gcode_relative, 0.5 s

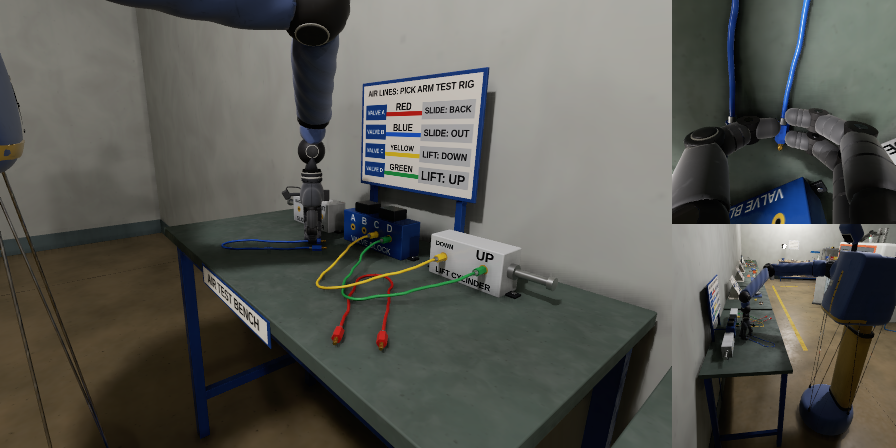R 799 -151 8, 0 0 -100, 58 82 0, 5, tips 0 -16 160, 15 10 161, -15 12 161. Base. Camera 201 -1026 336, 60 76 -25, 79 -62 0

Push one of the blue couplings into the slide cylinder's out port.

G91 G1 X0.2 Y2.5 Z28.1 A0.1 B0.0 C1.0 S0.0
